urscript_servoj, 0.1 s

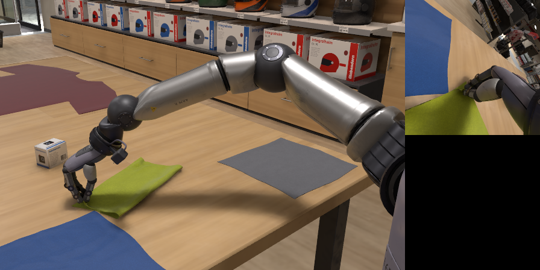R joints 124 46 33 73 118 33 -172, 630 -312 18, 0 0 -100, 100 8 0, 0, tips 12 33 105, 18 44 105, 3 44 105, -11 42 102. Torso joints 616. Camera 338 458 473, 6 -92 -38, -100 -6 0
servoj([2.1597, 0.8034, 0.5686, 1.2703, 2.0574, 0.5705, -3.0053])
rq_move(255)
set_thumb([0.012, 0.033, 0.105])
set_index([0.018, 0.044, 0.105])
set_middle([0.003, 0.044, 0.105])
set_ring([-0.011, 0.042, 0.102])
set_torso([0.616])

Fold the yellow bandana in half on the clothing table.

servoj([2.1605, 0.8040, 0.5677, 1.2715, 2.0567, 0.5699, -3.0044])
rq_move(185)
set_thumb([0.012, 0.021, 0.104])
set_index([0.017, 0.057, 0.105])
set_middle([0.003, 0.057, 0.105])
set_ring([-0.011, 0.057, 0.102])
